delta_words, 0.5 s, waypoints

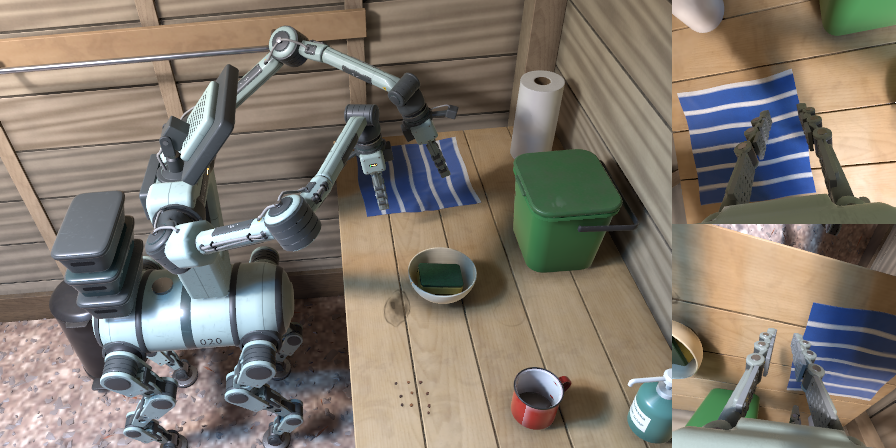R 45 995 1178, 16 99 1, -5 0 100, 24. L 198 973 1272, 39 92 5, 11 1 -99, 40. Camera 1935, -5 67 74, 100 7 0

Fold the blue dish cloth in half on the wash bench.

R left 29 down 26 away 56 tipleft 1 L right 81 down 51 near 10 ccw 1 tipright 6 close 16
